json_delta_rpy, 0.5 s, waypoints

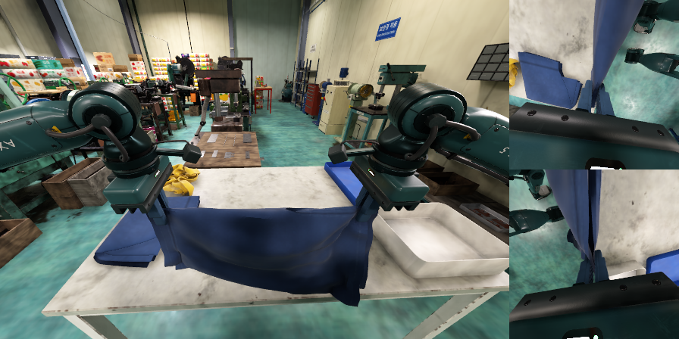R 342 -265 277, 11 -1 -99, 99 -10 11, 5. L 391 136 278, 11 -1 -99, -99 10 -11, 9. Base. Head -8 30. Camera 119 -13 529, 86 -12 -50, -14 -99 0

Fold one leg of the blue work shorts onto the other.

{"right": {"position": {"x": -38.0, "y": 4.4, "z": -56.7}, "rotation": {"roll": 0.8, "pitch": 9.4, "yaw": 0.1}, "grip": 0.00}, "left": {"position": {"x": -43.5, "y": 3.8, "z": -56.1}, "rotation": {"roll": 0.9, "pitch": 9.3, "yaw": 0.0}, "grip": 0.00}, "base": {"forward": 0.2, "left": 0.0, "turn_left": 0.0}}
